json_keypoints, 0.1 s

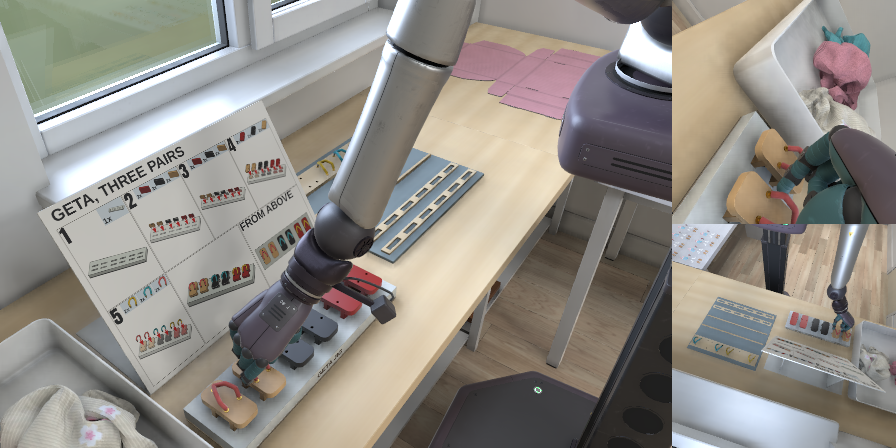R 408 471 66, 35 -1 -94, 8 100 2, 18, tips 16 23 124, 15 67 125, 7 44 65, -11 42 58, -22 41 53. Base. Camera 58 839 703, 41 -67 -61, -85 -52 0
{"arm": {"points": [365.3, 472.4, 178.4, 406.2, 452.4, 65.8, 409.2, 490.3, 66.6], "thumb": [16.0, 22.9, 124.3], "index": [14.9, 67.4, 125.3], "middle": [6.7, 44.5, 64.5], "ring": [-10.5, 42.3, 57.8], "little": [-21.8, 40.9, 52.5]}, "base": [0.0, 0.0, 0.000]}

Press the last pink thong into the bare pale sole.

{"arm": {"points": [365.9, 474.1, 178.7, 406.6, 453.4, 66.2, 409.3, 490.6, 66.4], "thumb": [16.0, 21.9, 124.3], "index": [14.9, 68.4, 125.3], "middle": [6.6, 44.5, 64.4], "ring": [-10.2, 42.1, 58.0], "little": [-21.5, 40.9, 52.4]}, "base": [0.0, 0.1, 0.000]}
